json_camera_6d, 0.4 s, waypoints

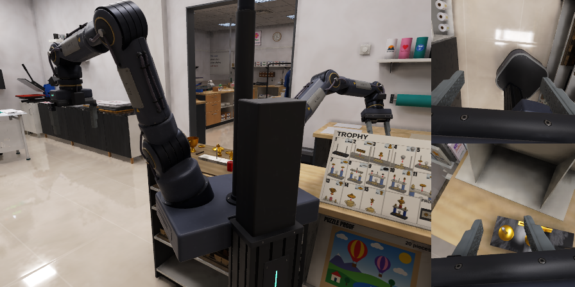R 709 -35 1130, -7 94 -34, -99 -3 12, 58. L -451 -53 848, 0 96 27, 58 -22 79, 110. Base. Camera 1361, 0 -96 -27
{"right": {"position": [0.709, -0.035, 1.130], "rotation": [-0.102, -0.347, -0.932, -0.993, -0.026, 0.118], "gripper": 0.058}, "left": {"position": [-0.451, -0.053, 0.848], "rotation": [-0.818, -0.158, 0.553, 0.575, -0.219, 0.788], "gripper": 0.110}, "base": [0.000, 0.000, 0.000]}

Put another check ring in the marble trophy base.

{"right": {"position": [0.706, -0.036, 1.132], "rotation": [-0.103, -0.347, -0.932, -0.993, -0.024, 0.118], "gripper": 0.058}, "left": {"position": [-0.454, -0.052, 0.850], "rotation": [-0.818, -0.154, 0.554, 0.575, -0.220, 0.788], "gripper": 0.110}, "base": [0.066, 0.037, 0.000]}
